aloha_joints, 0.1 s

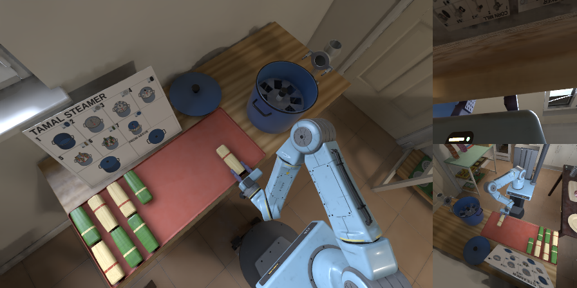R joints 27 80 24 136 35 -138 19, 520 -2 841, 99 0 -14, 0 100 -1, 42. Torso joints 580. Base. Camera 457 237 1655, 23 -30 -93, -65 -76 8
[0.467, 1.394, 0.426, 2.381, 0.609, -2.402, 0.323, 0.59, 0.580, 0.000, 0.000, 0.000]

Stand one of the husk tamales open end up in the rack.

[0.447, 1.353, 0.415, 2.398, 0.612, -2.337, 0.319, 0.45, 0.580, 0.000, 0.000, 0.000]
